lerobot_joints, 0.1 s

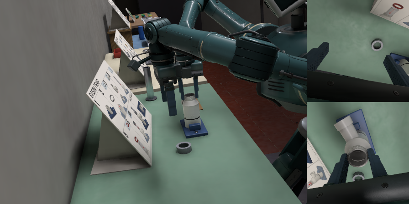R joints -38 143 51 122 -56 70 166, 354 -155 132, 0 0 -100, -98 21 0, 38. L joints 116 26 -95 88 -67 98 -118, 462 93 206, 0 0 -100, 0 -100 0, 110. Torso joints 305. Base. Camera 580 1056 569, -7 -94 -34, -98 13 -15
{"right_j1.pos": -37.6, "right_j2.pos": 142.9, "right_j3.pos": 50.6, "right_j4.pos": 122.4, "right_j5.pos": -56.0, "right_j6.pos": 69.5, "right_j7.pos": 166.4, "right_grip.pos": 35, "left_j1.pos": 116.3, "left_j2.pos": 25.9, "left_j3.pos": -94.7, "left_j4.pos": 87.6, "left_j5.pos": -66.6, "left_j6.pos": 97.8, "left_j7.pos": -117.6, "left_grip.pos": 100, "t1.pos": 304.9, "forward.pos": 0.0, "left.pos": 0.0, "turn_left.pos": 0.0}

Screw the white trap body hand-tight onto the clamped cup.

{"right_j1.pos": -37.5, "right_j2.pos": 142.9, "right_j3.pos": 50.5, "right_j4.pos": 122.4, "right_j5.pos": -56.0, "right_j6.pos": 69.4, "right_j7.pos": 166.9, "right_grip.pos": 62, "left_j1.pos": 116.3, "left_j2.pos": 25.9, "left_j3.pos": -94.7, "left_j4.pos": 87.6, "left_j5.pos": -66.6, "left_j6.pos": 97.8, "left_j7.pos": -117.6, "left_grip.pos": 100, "t1.pos": 304.9, "forward.pos": 0.0, "left.pos": 0.0, "turn_left.pos": 0.0}
